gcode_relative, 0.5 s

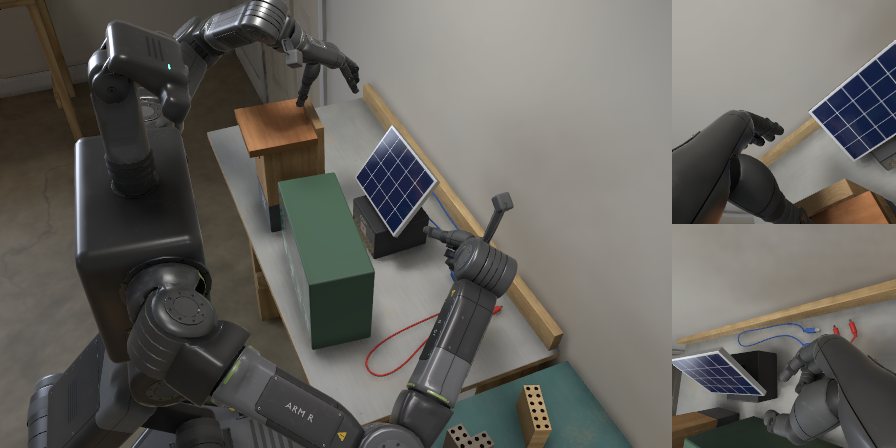R 495 -49 227, -35 87 -35, 80 9 -59, 23, tips 15 20 124, 15 73 125, 6 43 74, -10 40 66, -21 39 60. L 386 306 316, 6 9 -99, -99 -9 -7, 96, tips 15 12 123, 21 -106 124, 4 -106 125, -13 -107 122, -28 -104 102. Base. Camera 92 -760 1049, 20 68 -71, 96 -28 0

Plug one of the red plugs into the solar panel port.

T1 G91 G1 X3.8 Y63.5 Z-56.7 A0.2 B-0.9 C-0.1 S22.8
T2 G91 G1 X0.1 Y0.4 Z-0.1
